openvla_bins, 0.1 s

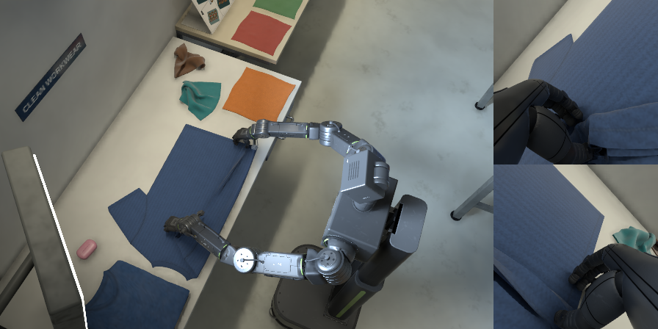R -26 -94 2141, -3 49 87, -92 -35 17, 35, tips 13 13 104, 18 61 106, 3 61 105, -11 61 103, -23 62 91. L -298 271 1928, -3 49 87, 88 43 -22, 31, tips 13 -17 104, 18 -61 105, 3 -61 105, -11 -61 102, -23 -62 92. Base. Camera 2641, 3 -49 -87

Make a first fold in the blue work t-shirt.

125 127 129 128 128 128 113 127 129 129 128 128 128 128 128 128 128 128 128 128 128 128 127 128 129 128 128 128 98 128 128 128 128 128 128 128 128 128 128 128 128 128 128 128 128 128 128
